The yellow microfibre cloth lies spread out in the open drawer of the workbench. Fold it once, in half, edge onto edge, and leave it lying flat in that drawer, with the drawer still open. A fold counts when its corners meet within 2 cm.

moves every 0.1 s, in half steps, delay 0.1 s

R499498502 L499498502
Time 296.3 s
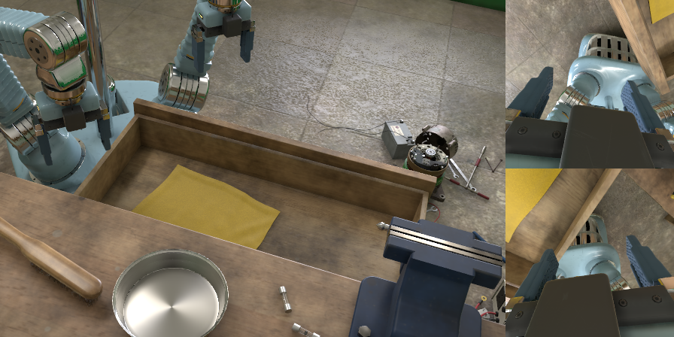C544 R434681440500600500411500455094e373650484 L497667497500600500411500455094e495648566

R499492502 L499492502
R499478502e501482498 L499478502e501482498
R499460502e501464498 L497460501e501464498
R499448502e500452500 L497448501e500452500
R499452502e500452500 L499452502e500452500
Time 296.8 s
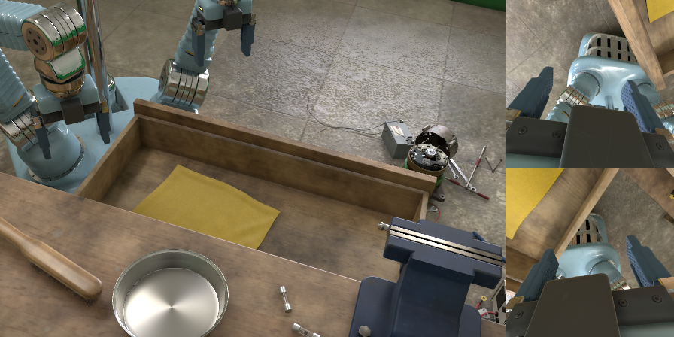C544 R434676440500600500411500455094e373647484 L497662497500600500411500455094e496645566

R500462500e500460500 L502462501e499460502
hold
hold
hold
hold
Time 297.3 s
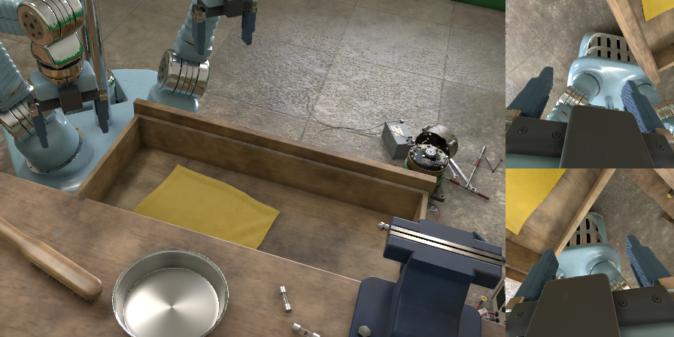C544 R434671440500600500411500455094e373639484 L497656497500600500411500455094e495637566

hold
R517506510500512500494 L509512475500512500494
R538514519502524501486 L521528448500524500486
R555522524504534500500 L532542422500534500500
R561524529503538499492 L535546415498538499492
R563526530503540499500 L534548412498540499500
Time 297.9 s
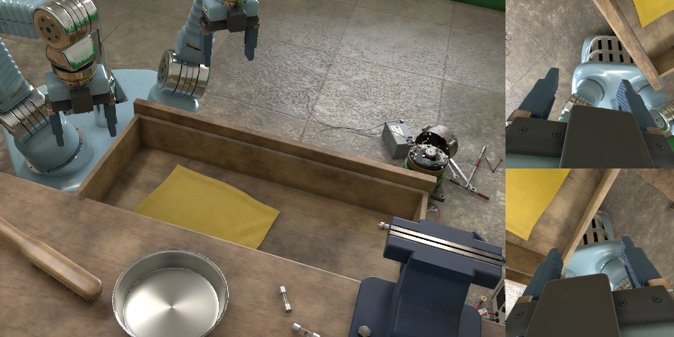C544 R440673442500600502406500467080e376639483 L500661488500600501406500467080e497637560

R563526530503540499492 L534548412498540499492
R564526528504540500500 L537550411498542499500
R563526530504540500492 L537550411498542499492
R563524530503540499500 L537550411498540499500
R563526530503540499492 L535548411498540499492
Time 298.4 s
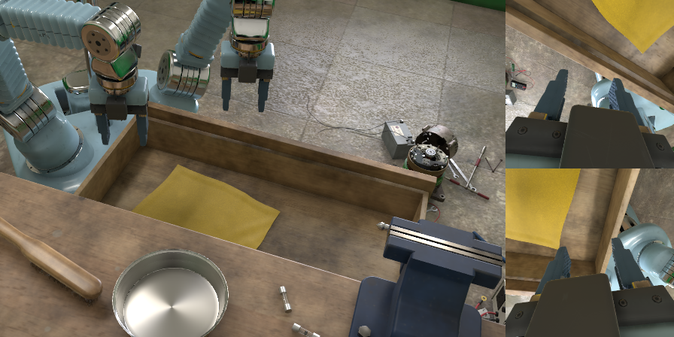C544 R455680449500600504400500500056e385640481 L509674467500600500400500500056e502641542

R564526528503540497500 L535548411498540499500
R564528528505540498490 L535550411499540497490
R562536528504540500500 L534558412499540497500
R557546525503536499492 L531564420498538499492
R545554522503530499500 L526566435498530499500
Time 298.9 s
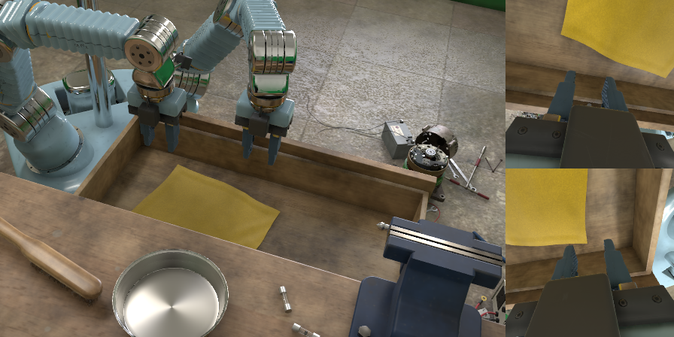C544 R471688456502600507406500534038e396642479 L518687445500600501406500533038e505652520

R532552516501522498500 L519558452498522499500
R517536510 L510536472
hold
R499498502 L500498500
hold
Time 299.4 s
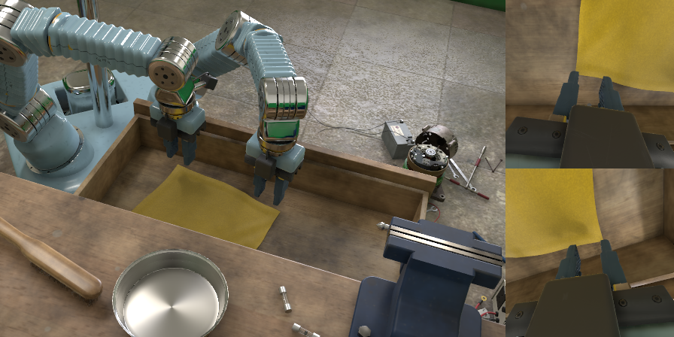C544 R479698459504600507412500548030e400644479 L522699435500600500412499548030e507660511

hold
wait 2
R497494501 L497494503
hold
hold
L497496501
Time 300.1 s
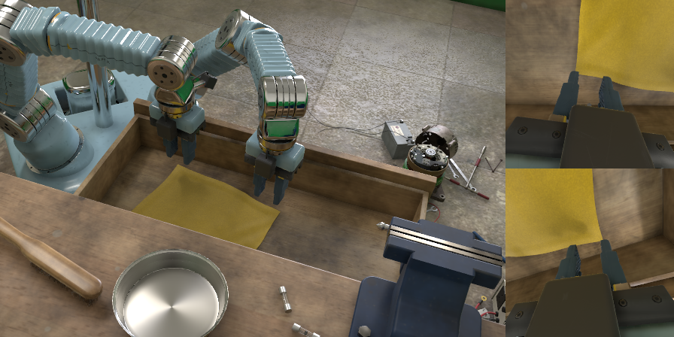C544 R478698459504600507412500548030e400643479 L522698435500600500412500548030e507659511

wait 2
R499518502500502500500 L497518501500502500500
R499538502 L497538501
R499550502 L499550502
R500546500 L500544500
R499536502 L499536502
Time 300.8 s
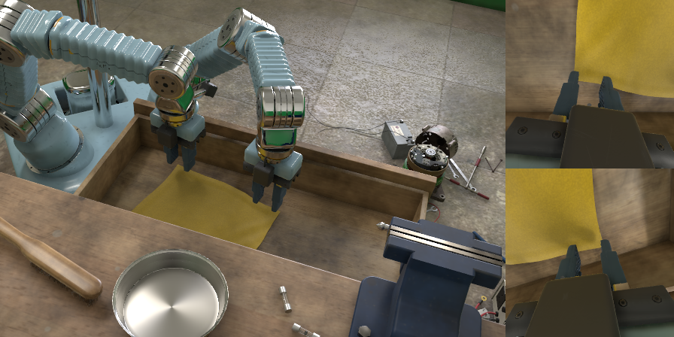C544 R479704459504600507413500549030e400644479 L522704435500600500413500549030e509659513

R499526502 L497526501
R499512502 L497514501
hold
hold
R500500500500500500490 L497500501500500500490
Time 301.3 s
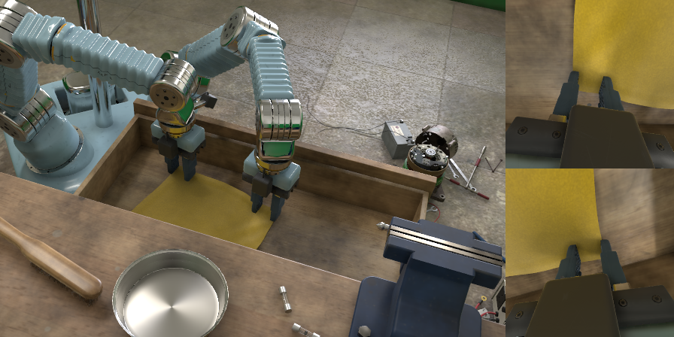C544 R479710459504600507413500549030e400644478 L522710435500600500413500549030e510659514

R501498498500500500490 L497498503500500500490
R503498499500500500490 L495498502500500500490
R503498497502500501490 L494498504500500500490
R505498498502500501492 L491498505501500498490
R505498498500500500495 L494498504501500498495
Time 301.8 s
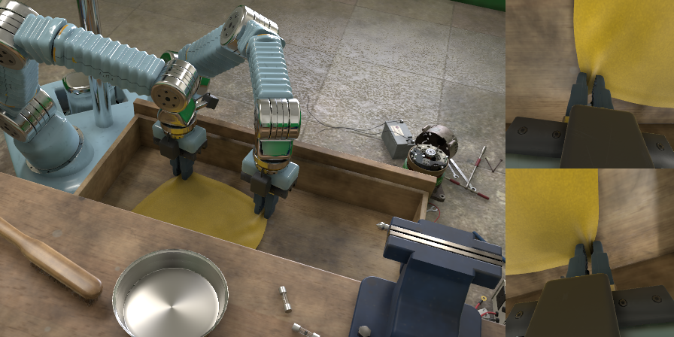C544 R480710458504600508413500549006e401644478 L521710435499600500413500549010e510659514

R503498499 L494498504500500500495
hold
R500498500
hold
L499498502500502500490
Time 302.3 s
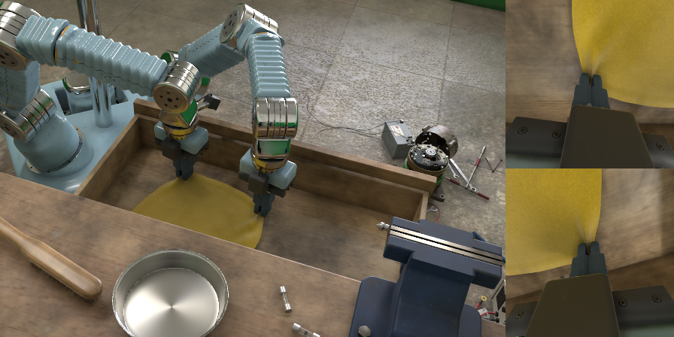C544 R480710458504600507413500549004e402645477 L520710436500600500413500549004e509658515

hold
hold
hold
R496468505494498504500 L499468506495498502500
R494436508486496507500 L501436512489494504500
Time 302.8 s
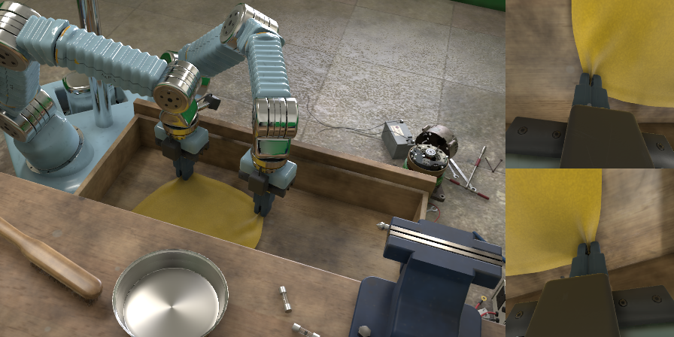C544 R480710458504600507413500549004e402645477 L520710436499600500413500549004e510658515

R493404512481494509500 L503402519483492508500
R491396511478494510500 L502392521481492509500
R491390511477492512500 L504386521480494511500
R491388516475492513500 L503384523480492511500
R490388517474492515500 L503386523478492510500
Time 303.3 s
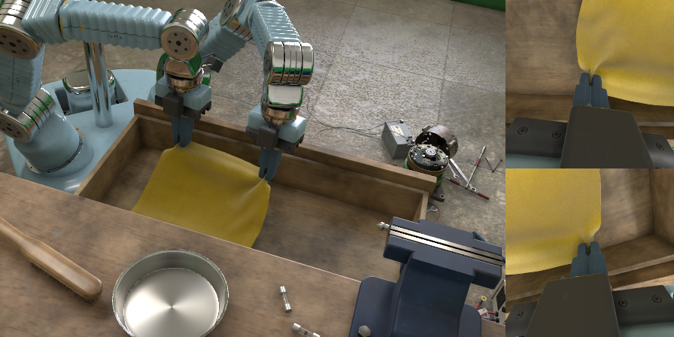C544 R479687460496599490410501544004e404643484 L521687440493599485410500544004e509652523

R490390517475494513500 L503388523479492508500
R491410516480494511500 L505410519482494505500
R491434511485496509500 L502432514487494505500
R492452508488498508500 L502450510489496504500
R493456506488498508500e530504531 L502452510490496502500
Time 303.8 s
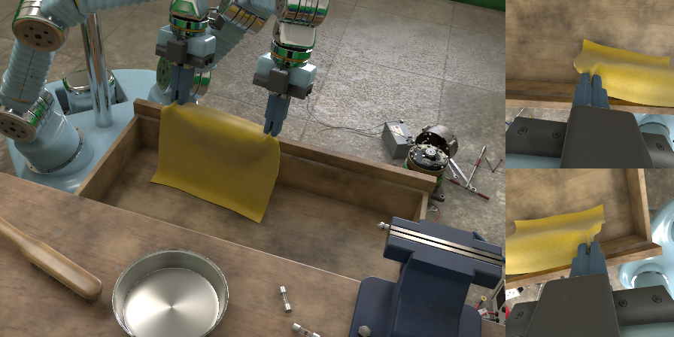C544 R478666463490596473408501539004e412643491 L521666445487595471408500540004e508649528

R491454505488498508500e532500551 L503454508490496502500
R483456495488496508500e522498549 L497458497490494502500
R475468478486496507500 L489470480489494504500
R470512454493496506500 L481512454494494499500
R468554440501498503500 L479554438499496497500
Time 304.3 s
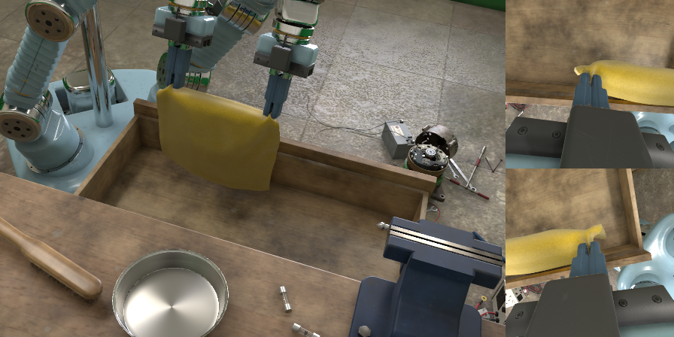C544 R475657461486592463407501537004e416643500 L519657444484592464407499538004e506649527

R466578433507500499500 L476580430506498496500
R465584432508502497500 L477584429506498496500
R465586432508502497500 L477586429507498494500
R466586433510500498500 L478588431507498494500
R470588443514500498500 L480588441510498491500
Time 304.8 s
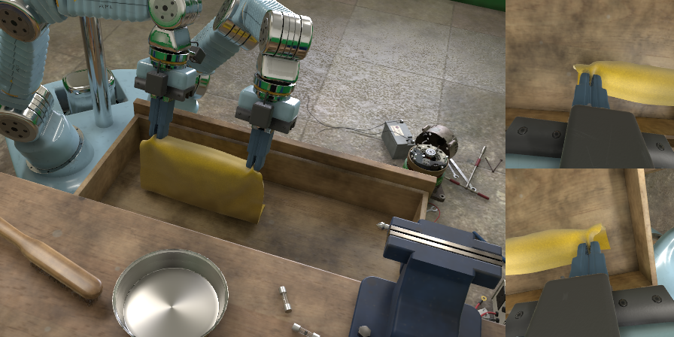C544 R469676445488594467407501536004e404639494 L513676428486594469407499537004e505653519

R477588459519500495500 L488586458517498490500
R490578493526502490500 L502576490525498487500
R501564522533502489500 L513566521531498485500
R509554543536500488500 L520554539534498482500
R509548543534500487500 L521548542533498484500
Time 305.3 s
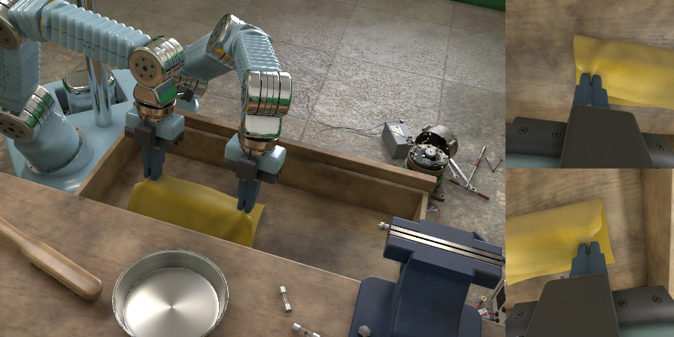C544 R467695441495599486407500536004e400640487 L511695424494599487407499537004e503660507

R507532529524500491500 L516532527523498488500
L511512514
hold
R494500504 L505498502502500496500
hold
